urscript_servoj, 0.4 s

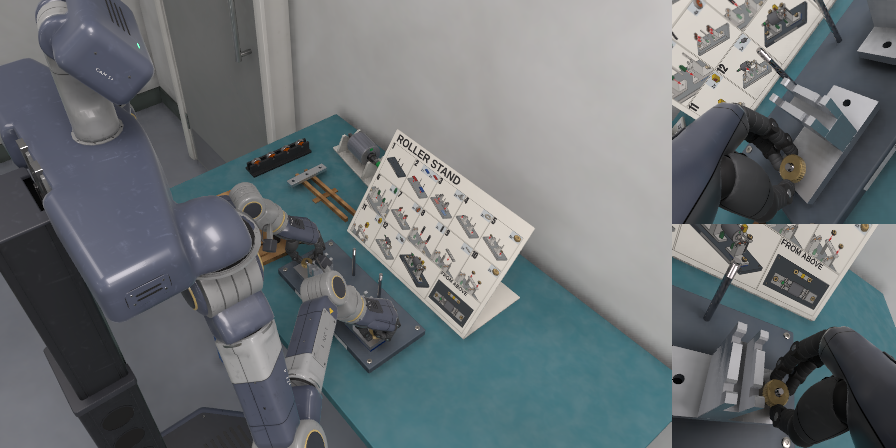R joints 90 34 -128 111 -8 -72 68, 397 -207 56, 1 0 -100, 94 -34 1, 16, tips 11 33 123, 25 66 125, 6 62 124, -10 41 57, -22 41 52. L joints 39 -14 -53 105 -3 -59 -14, 400 55 53, 1 1 -100, -92 40 -1, 15, tips 8 -35 122, 25 -68 127, 6 -62 125, -10 -43 56, -22 -42 51. Torso joints 735. Base. Camera -109 -733 1130, 42 56 -71, 79 -61 0
servoj([1.5740, 0.5952, -2.2268, 1.9351, -0.1405, -1.2596, 1.1812]) # right
rq_move(213) # right
set_thumb([0.011, 0.033, 0.123]) # right
set_index([0.025, 0.066, 0.125]) # right
set_middle([0.006, 0.062, 0.124]) # right
set_ring([-0.010, 0.041, 0.057]) # right
set_little([-0.022, 0.041, 0.052]) # right
servoj([0.6852, -0.2432, -0.9242, 1.8339, -0.0595, -1.0384, -0.2391]) # left
rq_move(215) # left
set_thumb([0.008, -0.035, 0.122]) # left
set_index([0.025, -0.068, 0.127]) # left
set_middle([0.006, -0.062, 0.125]) # left
set_ring([-0.010, -0.043, 0.056]) # left
set_little([-0.022, -0.042, 0.051]) # left
set_torso([0.735])
set_base([0.000, 0.000, 0.0000])

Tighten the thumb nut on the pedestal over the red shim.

servoj([1.5157, 0.2910, -2.0966, 1.8424, -0.3895, -1.5801, 1.3851]) # right
rq_move(250) # right
set_thumb([0.021, 0.048, 0.118]) # right
set_index([0.021, 0.051, 0.121]) # right
set_middle([0.006, 0.055, 0.121]) # right
set_ring([-0.011, 0.043, 0.056]) # right
set_little([-0.021, 0.041, 0.052]) # right
servoj([0.6812, -0.2521, -0.9229, 1.8372, -0.0567, -1.0438, -0.2444]) # left
rq_move(255) # left
set_thumb([0.010, -0.045, 0.119]) # left
set_index([0.023, -0.057, 0.124]) # left
set_middle([0.006, -0.055, 0.122]) # left
set_ring([-0.010, -0.043, 0.055]) # left
set_little([-0.021, -0.042, 0.051]) # left
set_base([0.000, 0.000, 0.0002])
